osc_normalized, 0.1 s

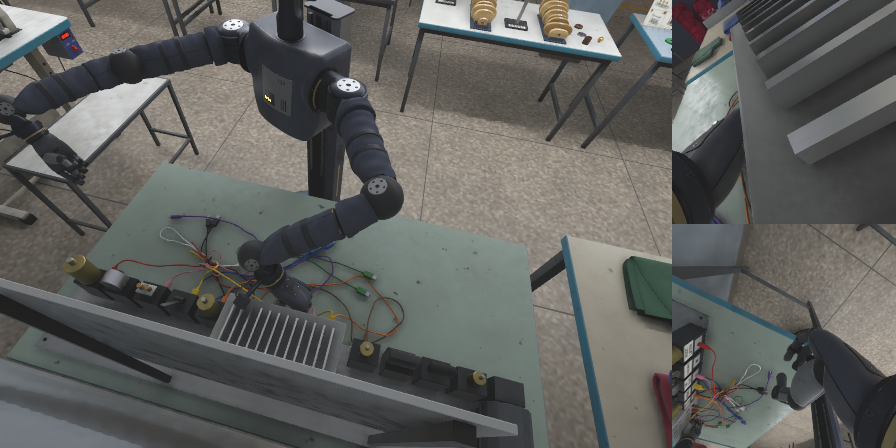R 657 -242 153, -24 91 -34, 9 -33 -94, 10, tips 18 29 107, 18 65 108, 6 43 74, -10 41 66, -22 40 59. L 523 452 35, 18 8 -98, 41 -91 0, 0, tips 19 -36 106, 18 -57 108, 6 -45 62, -10 -42 56, -22 -41 51. Base. Camera 684 677 862, -46 -34 -82, -65 76 5

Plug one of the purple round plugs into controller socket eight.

[0.000, 0.000, 0.000, 0.000, 0.000, 0.000, 0.78, 0.000, 0.000, 0.000, 0.000, 0.000, 0.000, 0.000, 0.000, 0.000, 0.000, 0.000, 0.000, 0.000, 0.000, 0.000, 0.000, 0.000, 0.000, 0.000, 0.000, 0.000, 1.00, 0.000, 0.000, 0.000, 0.000, 0.000, 0.000, 0.000, 0.000, 0.000, 0.000, 0.000, 0.000, 0.000, 0.000, 0.000, 0.000, 0.000, 0.000]
